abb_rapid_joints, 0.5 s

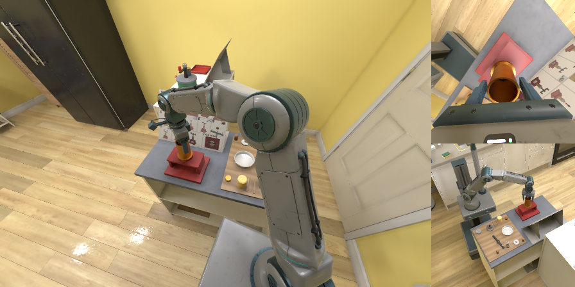R joints -42 33 28 84 -16 67 -70, 335 487 980, 0 0 -100, 62 79 0, 71. Torso joints 455. Camera -4 181 1465, 62 26 -74, 39 -92 0
MoveAbsJ [-41.8,32.9,28.1,83.9,-16.2,67.4,-69.6], vmax, fine, tool0;
g_MoveTo 71.2;
Set_torso [454.8];

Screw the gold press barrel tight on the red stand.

MoveAbsJ [-36.9,34.6,36.1,83.9,-21.2,68.5,-102.3], vmax, fine, tool0;
g_MoveTo 31.2;
